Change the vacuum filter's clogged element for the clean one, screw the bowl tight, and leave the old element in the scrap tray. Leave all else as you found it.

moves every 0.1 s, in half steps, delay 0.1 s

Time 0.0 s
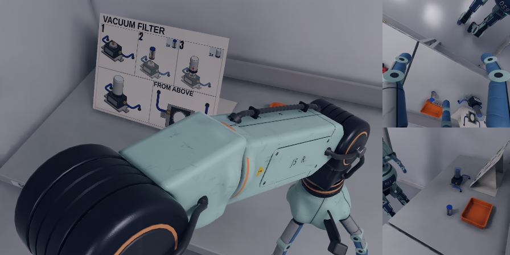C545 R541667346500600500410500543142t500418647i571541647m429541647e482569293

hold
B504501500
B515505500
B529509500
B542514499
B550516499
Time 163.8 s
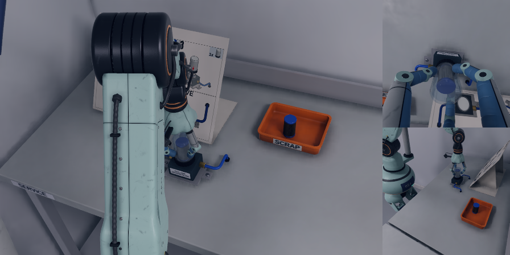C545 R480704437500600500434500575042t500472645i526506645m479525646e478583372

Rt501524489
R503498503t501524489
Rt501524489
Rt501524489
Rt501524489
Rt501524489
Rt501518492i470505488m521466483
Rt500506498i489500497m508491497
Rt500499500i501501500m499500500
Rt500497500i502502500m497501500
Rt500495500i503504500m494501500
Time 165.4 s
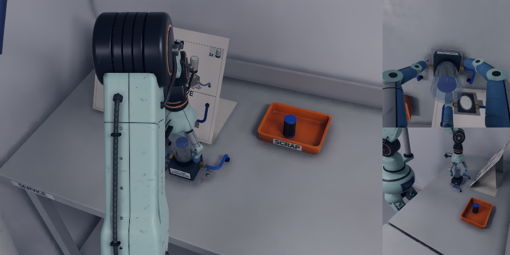C545 R481704437500600500436500577100t500442646i553527646m453531646e479583372

hold
hold
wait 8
R500484500
R500468500
R501462498
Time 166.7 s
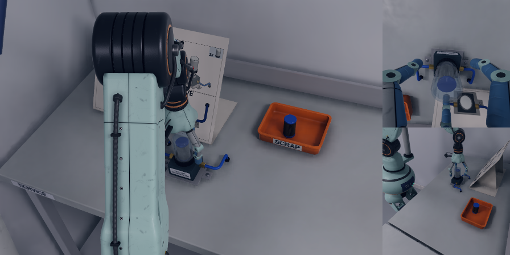C545 R481701437500600500436500577103t500441647i553530646m449530646e478582370

R501460498
R500458500
R499460502
R499474502
R500492500
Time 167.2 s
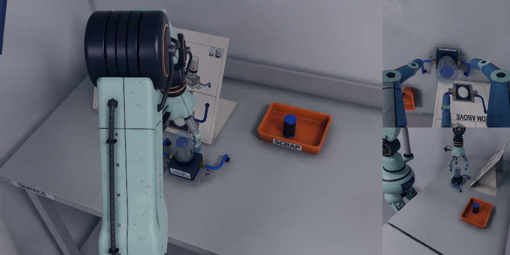C545 R481691437500600500436500577103t500441647i553530646m449530646e478578365

hold
hold
hold
R503480497t500495500i503502500m496502500
R504460493t500483500i513508500m485508500
R505454491t500478500i516509501m483509501
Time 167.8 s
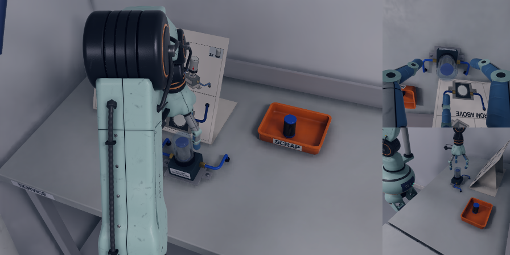C545 R481687437500600500436500577107t500438647i554531646m447531647e478577363

R508458488t500484500i515509500m484509500
R524466470500496500500
R542474448500490500500t500498500
R546474441500488500500
R544474440498488499500
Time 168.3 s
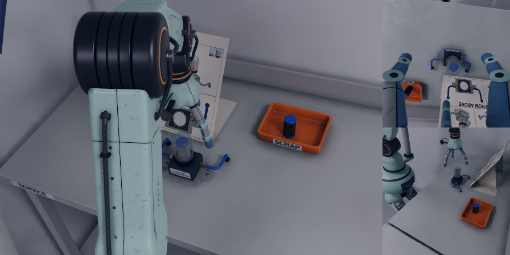C545 R488678428500600501433499574142t500418647i571541646m428541647e479571351

R544474440498490499500
R541476442498490499500
R542476440498488499500
R540478439498488499500
R540480441498488499500
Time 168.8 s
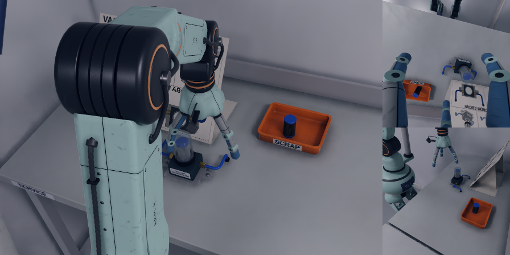C545 R499671411500600500425500566142t500418647i571541646m428541647e479567336

R538478441498490499500
R538478439500490500500
R538480439501488498500
R534486452499490497500
R530492465498492499500
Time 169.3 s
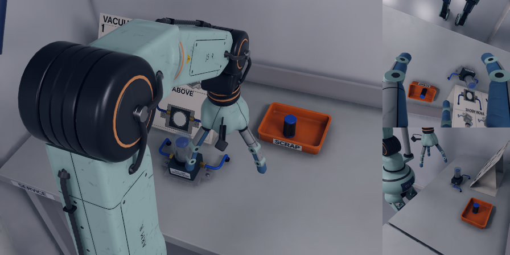C545 R510665395500600501418499558142t500418647i571541646m428541647e474565324

R528498471498492499500
R528498471498492499500
R529498469498494499500
R528498471498494499500
R517498485
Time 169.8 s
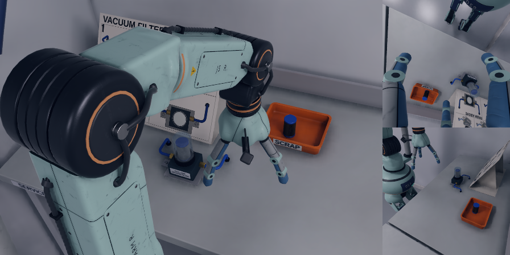C545 R518664386499600500414499552142t500418647i571541646m428541647e472565322

R506500495
hold
hold
hold
hold
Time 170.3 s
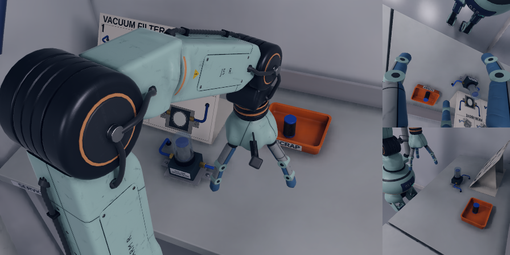C545 R519664385500600500414500551142t500418647i571541646m428541647e472565322

hold
hold
hold
hold
hold
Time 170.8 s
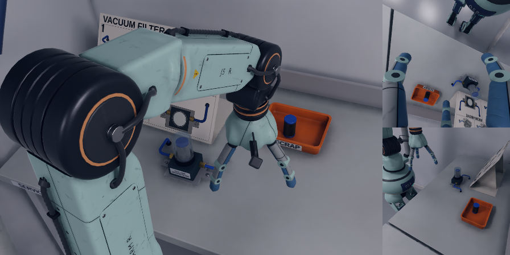C545 R519664385500600499414500551142t500418647i571541646m428541647e472565322

hold
hold
hold
hold
hold
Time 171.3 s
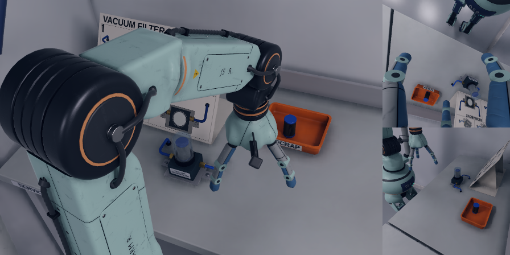C545 R519664385500600499414500551142t500418647i571541646m428541647e472565322

done
